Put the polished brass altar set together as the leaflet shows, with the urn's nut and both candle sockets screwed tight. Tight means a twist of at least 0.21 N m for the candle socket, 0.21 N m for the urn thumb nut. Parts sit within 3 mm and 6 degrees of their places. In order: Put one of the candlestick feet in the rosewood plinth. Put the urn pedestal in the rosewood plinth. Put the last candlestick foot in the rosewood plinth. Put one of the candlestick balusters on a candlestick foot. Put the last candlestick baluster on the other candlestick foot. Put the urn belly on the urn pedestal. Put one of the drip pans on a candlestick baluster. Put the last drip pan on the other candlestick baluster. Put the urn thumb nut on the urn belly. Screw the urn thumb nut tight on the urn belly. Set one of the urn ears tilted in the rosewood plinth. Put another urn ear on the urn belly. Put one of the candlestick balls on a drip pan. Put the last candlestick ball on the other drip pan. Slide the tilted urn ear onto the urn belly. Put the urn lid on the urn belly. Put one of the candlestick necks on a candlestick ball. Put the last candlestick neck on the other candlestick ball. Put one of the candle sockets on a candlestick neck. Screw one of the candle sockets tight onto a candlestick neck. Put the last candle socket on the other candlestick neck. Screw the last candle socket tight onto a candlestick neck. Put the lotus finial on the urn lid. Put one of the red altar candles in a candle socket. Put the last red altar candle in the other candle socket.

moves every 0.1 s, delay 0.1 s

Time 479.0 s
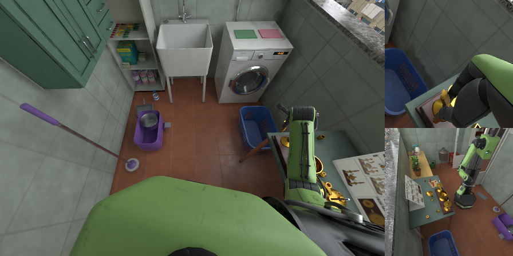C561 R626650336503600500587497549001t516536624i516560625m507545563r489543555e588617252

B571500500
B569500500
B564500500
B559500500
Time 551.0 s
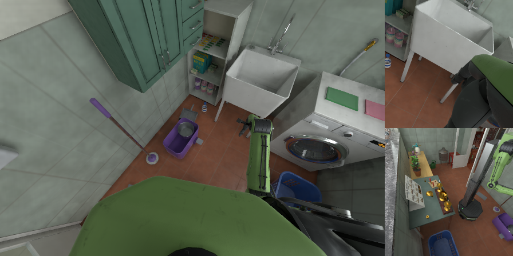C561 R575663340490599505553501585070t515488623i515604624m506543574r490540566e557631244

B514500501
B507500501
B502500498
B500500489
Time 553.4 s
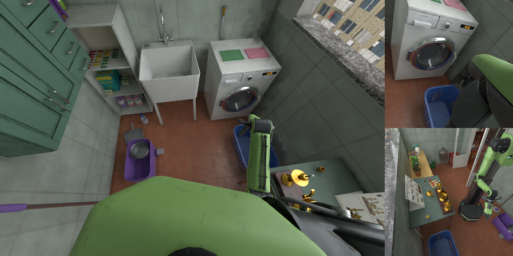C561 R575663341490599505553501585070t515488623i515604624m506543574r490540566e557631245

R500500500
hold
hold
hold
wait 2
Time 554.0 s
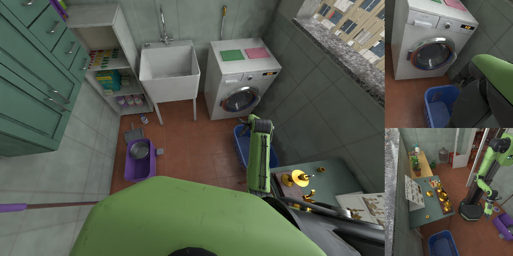C561 R575663341490599505553501585070t515488623i515604624m506543574r490540566e557631245

R505502490501501499500t500506502i500498501
R510505480502502498500t500516501i500489501
R515509469502504497500t500516501i500488501
R518511463503504497500i500488500
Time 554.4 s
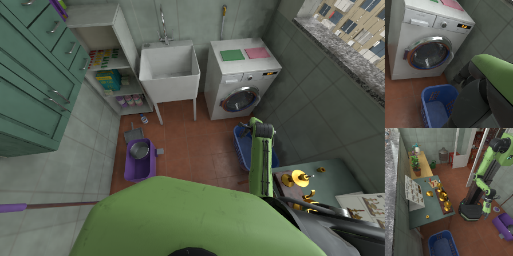C561 R578664335492599507555498583057t515498625i515597626m506543574r490540566e559631240

R522513457502504496500t499509500i499489500
R524513455501503496500t500514500i500488500
R525514453500503496500t500514500i500488500
R525514453500502497500t500511500i500489500
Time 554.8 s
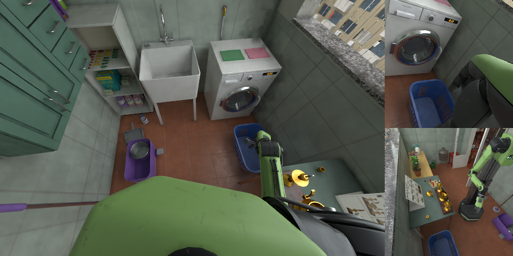C561 R587669318498599510559493580035t515513625i515582626m506543574r490540566e567629221

R525513453499501497500t500509500i500488500
R525513454498500497500t500501500i500499500
R526514454497499498500t501507498i501491498m500500499r500500499
R526514455497499498500t500502500i500496500m500501500r500500501
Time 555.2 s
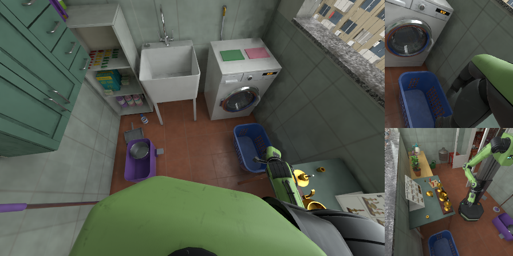C561 R598675298502600509560492580022t515521625i515573626m506543574r490540566e580619202

R528513455496498499500t500503500
R529511456496497500500t500502500i500499500r500500501
R531510456496497501500t501516496i502485496m500500498r500500498
R532509457495497502500t500504499i500494499m501500500r500500499
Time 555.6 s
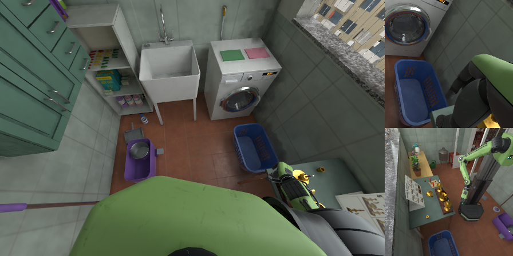C561 R609680279503600504557495582015t516525624i516568625m506544574r490540566e594602191

R532508457495496503500t501511497i501488497m500500498r500500497
R532507457495496504500t499492502i498509502m500500502r500500501
R532506456494497506500
R532505455494498507500
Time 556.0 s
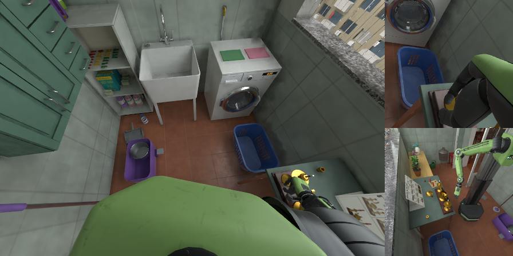C561 R623684260498600497552504585005t516532623i516561624m506544573r490540565e607583190

R532503457495500508500
R533501460497502508500
R534499468499504506500
R533498477501505503500
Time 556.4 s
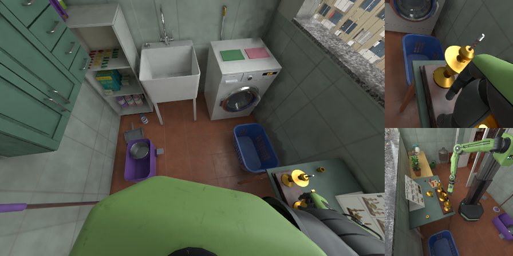C561 R636685243486599491552515584015t515526624i515568625m506544575r490540566e614571194

R529498485502506501500
R526498491503507500500
R526499496505508499500
R528500499507510498500
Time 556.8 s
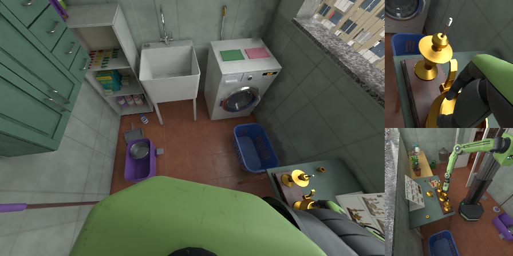C561 R648684237484599496559513580015t515526624i515568625m506544575r490540566e615572194

R530501500508512497500
R530503500508514497500
R527505500509516498500
R523507500509517499500
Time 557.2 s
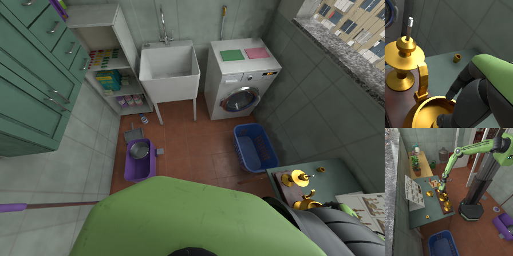C561 R661685238487599510573502568015t515526624i515568625m506544575r490540566e611579193

R518509498507517500500
R514509495506517501500
R511507490504518503500
R509504485502518504500
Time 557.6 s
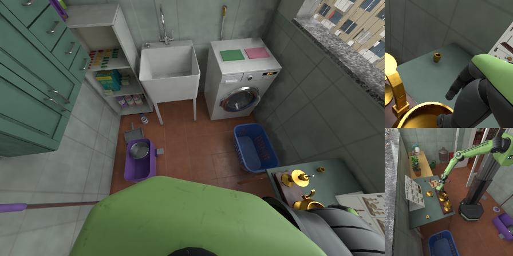C561 R668688236490597523587497548015t515526624i515568625m506544575r490540566e607588195

R508499478499518505500
R506495471497518505500
R502491465495516505500
R498489460492514506500
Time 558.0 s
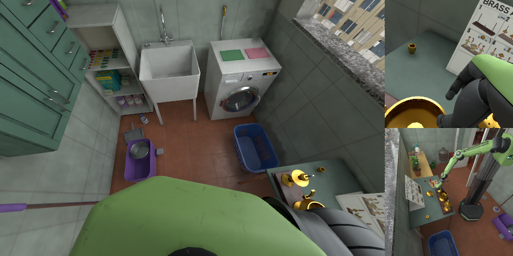C561 R671687226489596525597505524015t515526624i515568625m506544575r490540566e608586193

R491488458489509506500
R486491459488503505500
R487497470490494504500
R490502483494489502500
